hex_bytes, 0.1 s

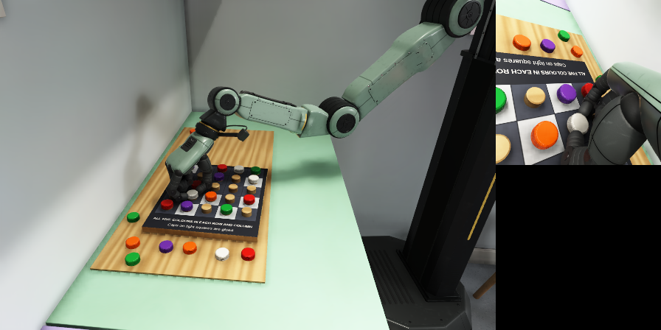R -143 499 733, 0 100 0, -79 0 -62, 13, tips 23 33 129, 23 78 131, 8 53 81, -13 50 71. Base. Camera 527, 0 48 88, 100 -1 0

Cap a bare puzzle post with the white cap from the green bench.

800800800800800800FFF800800800800800800800800800800800800800800800
